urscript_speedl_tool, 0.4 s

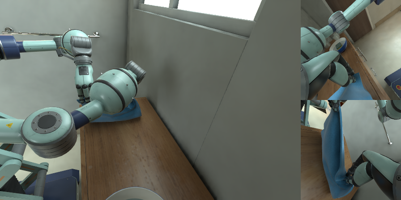R -58 406 628, 32 90 28, -78 9 62, 0, tips 15 38 125, 22 51 126, 4 49 127, -12 47 121. L -231 359 524, -1 100 1, -37 -2 93, 0, tips 16 -39 124, 21 -50 126, 3 -50 127, -12 -47 122. Camera 548, 6 53 84, 99 -11 0

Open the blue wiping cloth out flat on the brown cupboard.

speedl(in_tool([0.090, -0.122, 0.051, 0.24, 0.17, 0.01]), a=5) # right
rq_move(255) # right
set_thumb([0.000, 0.000, 0.000]) # right
set_index([0.000, 0.000, 0.000]) # right
set_middle([0.000, 0.000, 0.000]) # right
set_ring([0.000, 0.000, 0.000]) # right
speedl(in_tool([-0.006, -0.147, 0.111, 0.00, 0.00, 0.00]), a=5) # left
rq_move(255) # left
set_thumb([0.000, 0.000, 0.000]) # left
set_index([0.000, 0.000, 0.000]) # left
set_middle([0.000, 0.000, 0.000]) # left
set_ring([0.000, 0.000, 0.000]) # left
